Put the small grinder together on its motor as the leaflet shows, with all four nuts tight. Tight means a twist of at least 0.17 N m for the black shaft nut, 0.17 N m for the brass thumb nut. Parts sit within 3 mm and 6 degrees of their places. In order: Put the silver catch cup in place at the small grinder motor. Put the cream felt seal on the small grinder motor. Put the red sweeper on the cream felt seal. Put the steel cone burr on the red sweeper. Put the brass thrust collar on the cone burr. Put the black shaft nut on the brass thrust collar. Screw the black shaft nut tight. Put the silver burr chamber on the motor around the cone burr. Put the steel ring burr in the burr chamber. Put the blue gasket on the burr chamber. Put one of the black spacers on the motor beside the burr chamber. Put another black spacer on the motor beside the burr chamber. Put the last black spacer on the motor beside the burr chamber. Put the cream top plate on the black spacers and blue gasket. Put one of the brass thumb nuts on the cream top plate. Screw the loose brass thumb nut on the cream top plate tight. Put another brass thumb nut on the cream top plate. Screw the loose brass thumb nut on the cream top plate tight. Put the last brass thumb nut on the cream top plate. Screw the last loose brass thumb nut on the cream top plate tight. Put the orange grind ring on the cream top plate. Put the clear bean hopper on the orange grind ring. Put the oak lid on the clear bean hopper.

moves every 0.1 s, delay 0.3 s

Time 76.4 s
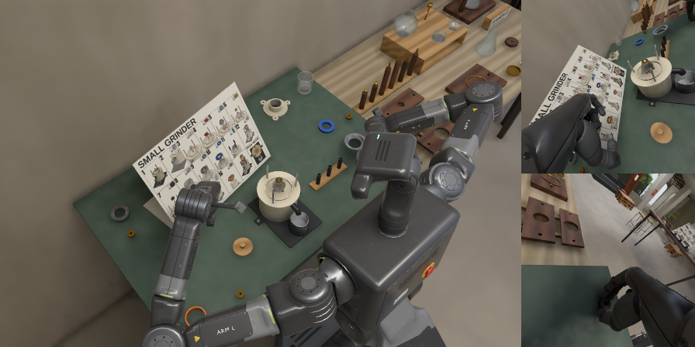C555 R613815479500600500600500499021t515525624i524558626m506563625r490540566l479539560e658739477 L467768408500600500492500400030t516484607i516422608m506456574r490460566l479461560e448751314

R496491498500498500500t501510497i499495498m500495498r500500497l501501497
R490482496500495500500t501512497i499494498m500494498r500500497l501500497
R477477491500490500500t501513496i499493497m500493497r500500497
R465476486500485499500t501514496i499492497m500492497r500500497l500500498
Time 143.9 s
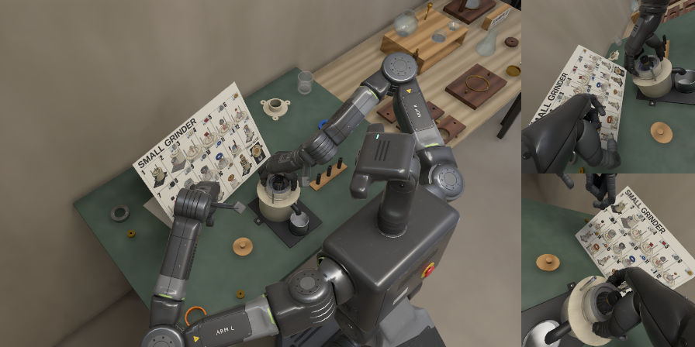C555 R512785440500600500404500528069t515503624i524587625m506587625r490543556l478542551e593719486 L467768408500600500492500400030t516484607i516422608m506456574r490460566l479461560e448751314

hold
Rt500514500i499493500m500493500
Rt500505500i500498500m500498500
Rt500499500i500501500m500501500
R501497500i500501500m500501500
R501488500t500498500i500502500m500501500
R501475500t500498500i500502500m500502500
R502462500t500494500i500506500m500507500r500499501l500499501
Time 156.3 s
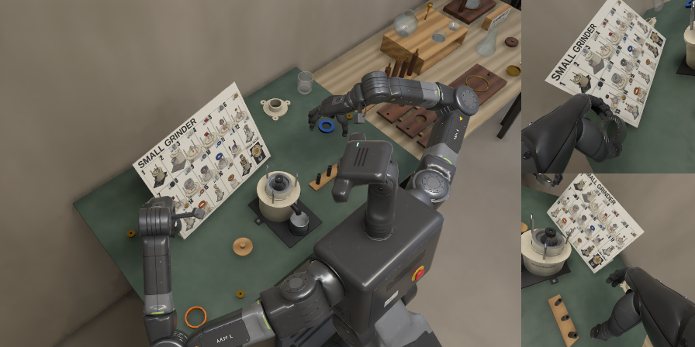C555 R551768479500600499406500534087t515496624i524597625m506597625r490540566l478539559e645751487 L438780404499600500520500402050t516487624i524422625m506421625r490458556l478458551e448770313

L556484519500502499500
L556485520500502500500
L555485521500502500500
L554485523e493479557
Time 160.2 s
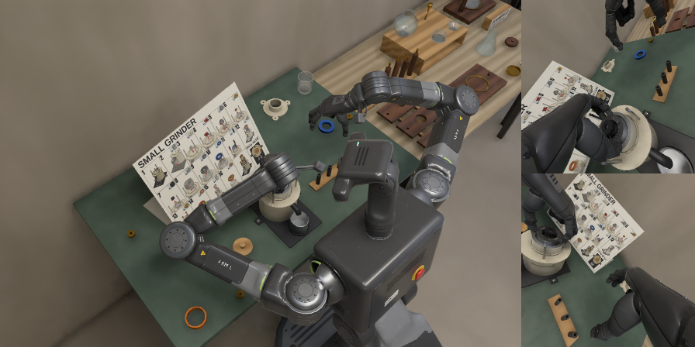C555 R551769479500600499406500534087t515496624i524597625m506597625r490540566l478539559e645751487 L512780439499600499513499401050t516487624i524422625m506422625r490458556l478458551e450757378

R502508511501503500500t500505500i500495500m500495500 Lt500487498i499506499m500506499
R504518525501507500500 L500499499500499500500t500501500i500501500m500501500
R506529538500510500500t500505500i500495500 Li500499500m500499500
R507533544500511500500t500504500i500498500 L500497499t500501500i500498500m500499500
R508534546500511500500t501516500i499492500m500492499r500500498l501500499 L500487498t500501500i500497500m500498500
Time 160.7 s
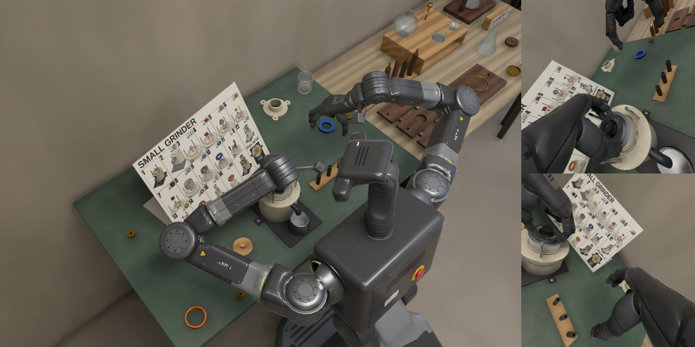C555 R551770482500600500407500536082t515498624i524594625m506595625r490540566l478539559e645751486 L512780439499600499513499401051t516488624i524422625m506421625r490458556l478458551e450757378

R508535548501511500500t500503500i500498500m500498500r499500500l501500500 L498475497t500502500i500497500m500497500
R508535547501511500500t500498500i500501500r500500501 L490466491t500506500i500492500m500492500r500500503l500501503
R508535547501512500500r500500501l500500501 L480465484r500501504
R507533545501511500500 L468477476500499499500t499503500r500503504l501502506
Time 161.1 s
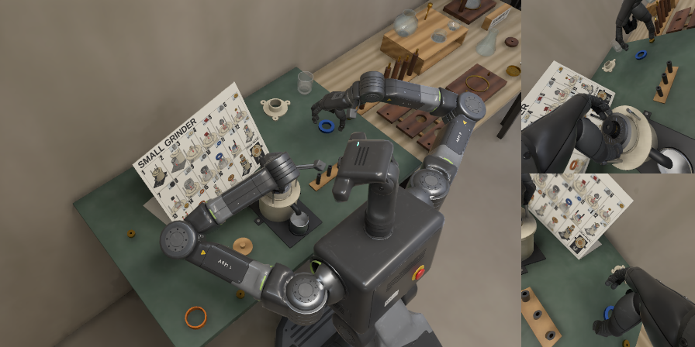C555 R554783499500600499413500549064t515509625i523588625m506589625r490540565l479539559e650756484 L512777439499600499514499401056t516490624i524420625m506419625r490458556l478458551e450756378

R506533542501510500500 L459490470500498499500r500501505l500501504e482503451
R504533530501507500500 L455499467r500501504l500500503
R503529516501504500500 L455500467500499500500r500499503l500500502
R501519505 L456501467500499500500r500500502
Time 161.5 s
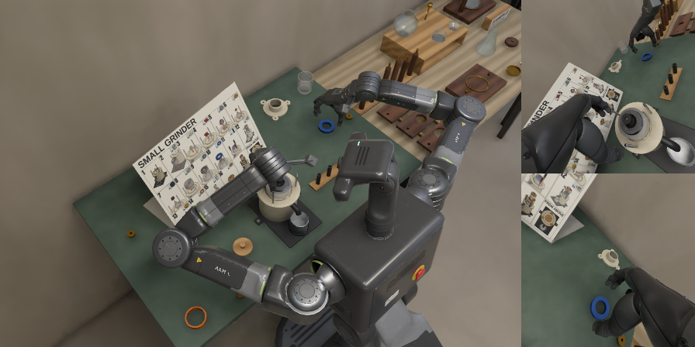C555 R557797518500600499421501561072t515504625i524590625m506591625r490540566l479539560e652759483 L503767433499600499514499401068t516495624i524412625m506412625r490460560l479460555e448751371

R501509501 L456502467500498500500r500500502
L456502466l500500501
L457502467500499500500
L463501472500499500500r500500501
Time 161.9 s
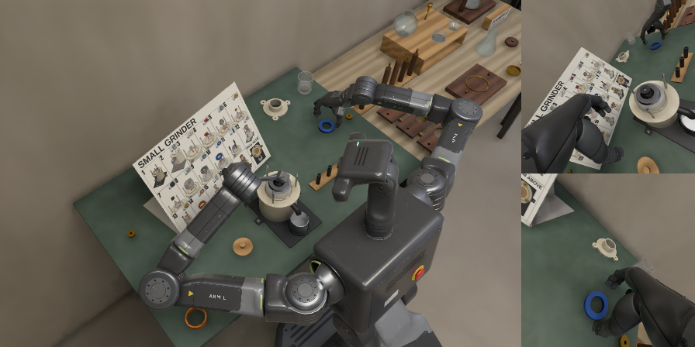C555 R558808525500600500424500565072t515504625i524590625m506591625r490540566l479539560e651762483 L485767421500600500516500401068t515495624i524412625m506412625r490460564l478460558e442755349

L472501479500499500500
L484500488l501501501
hold
hold
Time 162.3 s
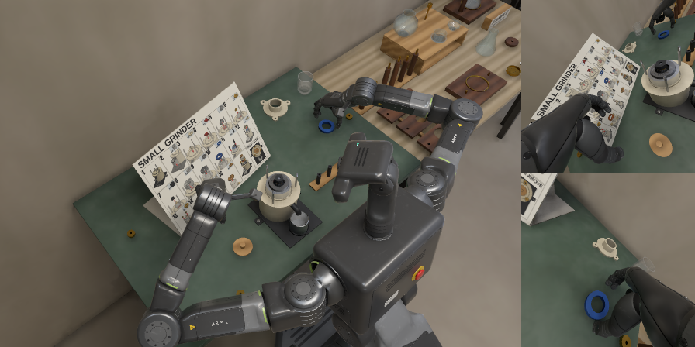C555 R558808524500600500424500565072t515504625i524590625m506591625r490540566l479539560e651762483 L470768409500600500518500402068t515495624i524412625m506412625r490460566l478460559e443759326

R500499499
R500499499
hold
hold
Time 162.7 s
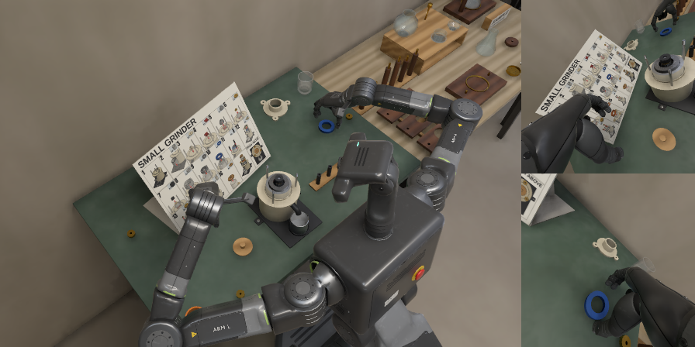C555 R558808524500600500424500565072t515504625i524590625m506591625r490540566l479539560e651762483 L467768408500600500518500402068t515495624i524412625m506412625r490460566l479461560e444759321

hold
L501499500
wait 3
R501507498
R501515498
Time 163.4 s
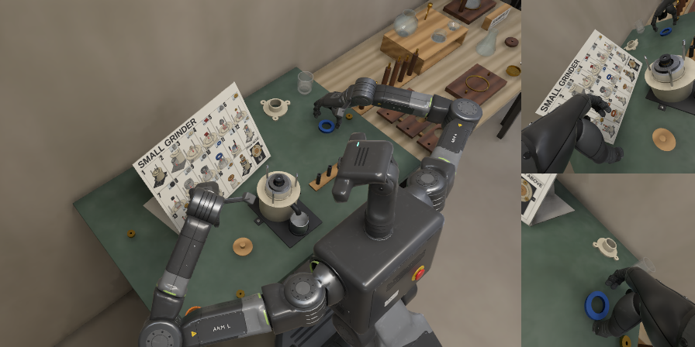C555 R558808524500600500424500565072t515504625i524590625m506591625r490540566l479539560e651762483 L467768408500600500518500402068t515495624i524412625m506412625r490460566l479461560e444759322

R501517498
R500512499
R500506499e500498500
R500503499
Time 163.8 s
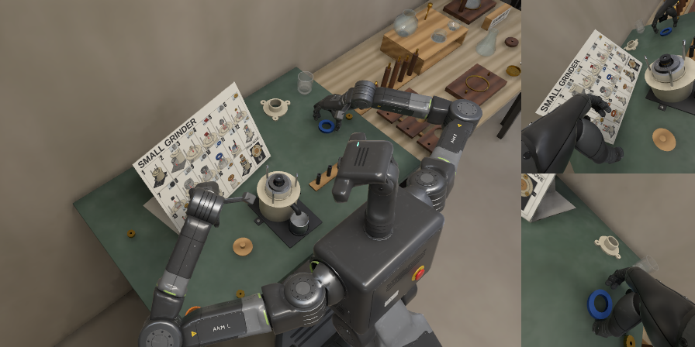C555 R558811524500600500424500565072t515504625i524590625m506591625r490540566l479539560e651762483 L467768408500600500518500402068t515495624i524412625m506412625r490460566l479461560e444759322

hold
hold
hold
R501499499t500504500i500495500m500495500
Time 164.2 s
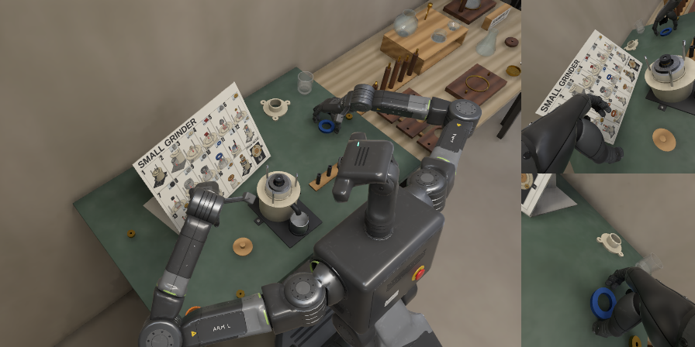C555 R558815524500600500424500565072t515504625i524590625m506591625r490540566l479539560e651762483 L467768408500600500518500402068t515495624i524412625m506412625r490460566l479461560e444759322

hold
Rt500504500m500495500
Rt500504500i500495500m500495500
Rt500504500m500495500
Ri500495500m500495500
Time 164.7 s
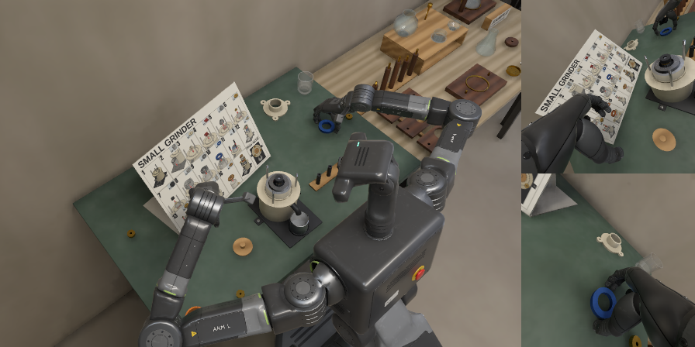C555 R558815524500600500424500565065t515507625i524586625m506586625r490540566l479539560e651762483 L467768408500600500518500402068t515495624i524412625m506412625r490460566l479461560e444759322

Rt500504500i500495500m500495500
Rt500504500i500495500m500495500
Rt500499500i500495500m500495500
Rt500504500i500499500m500499500
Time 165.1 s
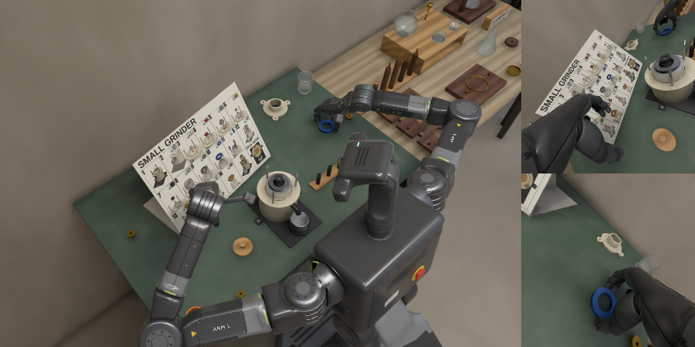C555 R558815524500600500424500565057t515510625i524582625m506582626r490540566l479539560e651762483 L467768408500600500518500402068t515495624i524412625m506412625r490460566l479461560e444759322

Rt501509499i500498499m500498499r500500497l500500498
Rt501515499i500497500m500497499l501500497
Rt501512499m500495499r500500497
Rt500512499i499493500m500493499r500500497l501501497
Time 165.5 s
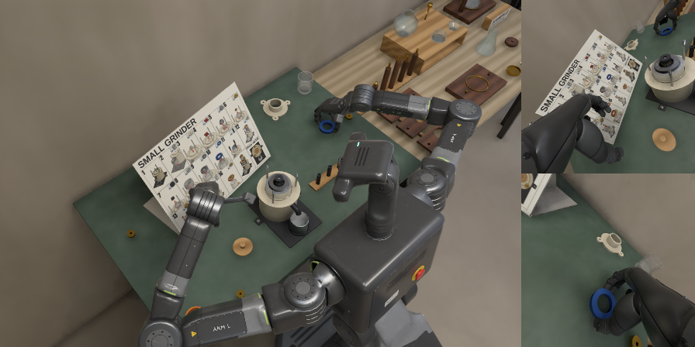C555 R558815524500600500424500565054t515510625i524579626m506578626r490540566l479539560e651762483 L467768408500600500518500402068t515495624i524412625m506412625r490460566l479461560e444759322

Ri499492499r500500497
Rr500500497l500500498
Rr500500497l500500498
R500497499
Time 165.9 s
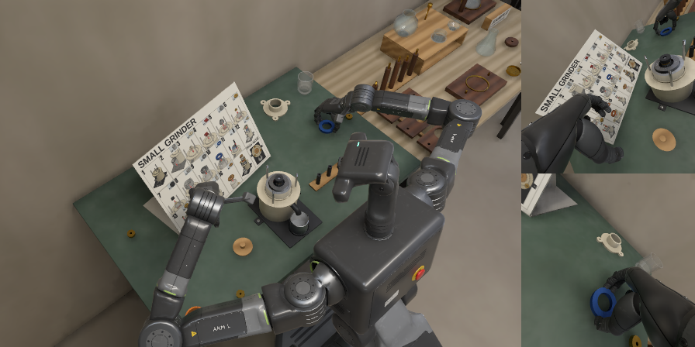C555 R558815524500600500424500565052t515512624i524580626m506579626r490540563l479539556e651762483 L467768408500600500518500402068t515495624i524412625m506412625r490460566l479461560e444759322

R498490496i499494499r500501497l500501498
R495481490500499500500
R488475477500497500500
R481472464500495500500r499501499l500501499
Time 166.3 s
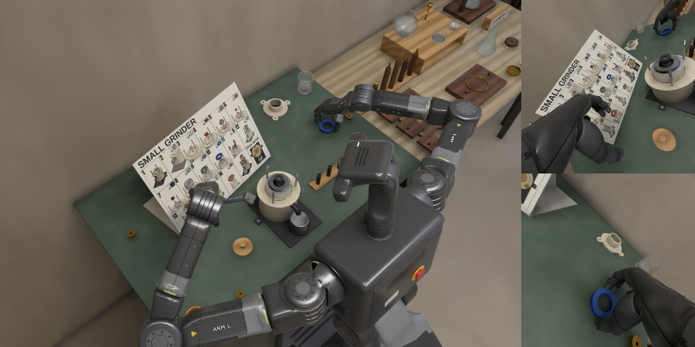C555 R558815524500600500424500565052t515512624i524579626m506579626r490540559l479540553e651762483 L467768408500600500518500402068t515495624i524412625m506412625r490460566l479461560e444759322

R477472456500494500500
R476472454500494500500
R475471454500493500500r500501499l500501499
R475471453499493500500
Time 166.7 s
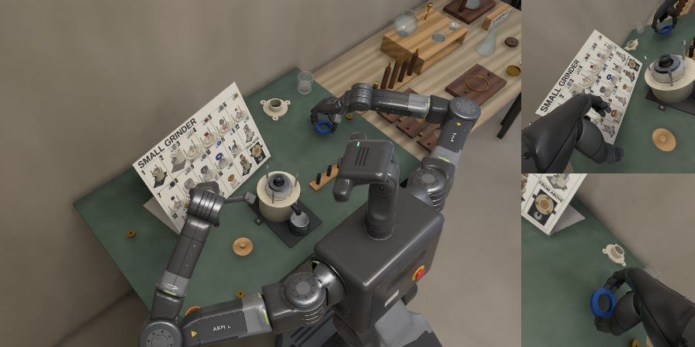C555 R553806514500600500421500562052t515512624i524579625m506579626r490541557l478541552e650761484 L467768408500600500518500402068t515495624i524412625m506412625r490460566l479461560e444759322

R476471454499493500500e473491512
R476472453500493500500e470490513
R476471453500493500500e465488513
R476472453500494500500e461488512
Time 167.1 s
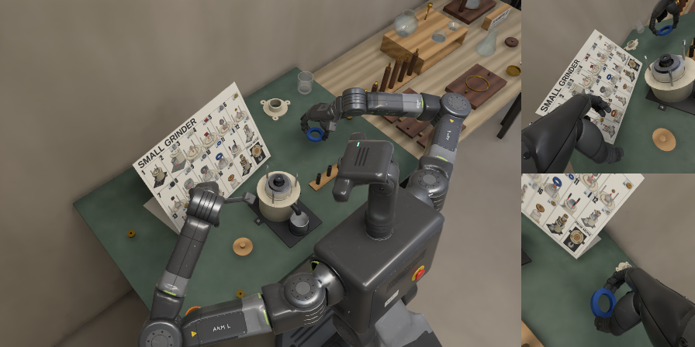C555 R544796499500600500417500556052t515512624i523578625m506579626r490542556l478542551e643760487 L467768408500600500518500402068t515495624i524412625m506412625r490460566l479461560e444759322

R475471454500494500500e456484510
R475471453500493500500
R476472453499493500500
R476471453499493500500
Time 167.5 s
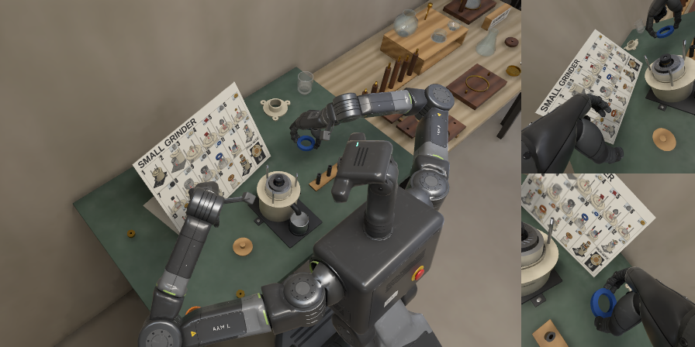C555 R533784479500600500412500547052t515512624i523578625m506579626r490542556l478542551e630756492 L467768408500600500518500402068t515495624i524412625m506412625r490460566l479461560e444759322

R476473455500493500500
R475473454500493500500
R475478453500493500500
R477485454499494500500
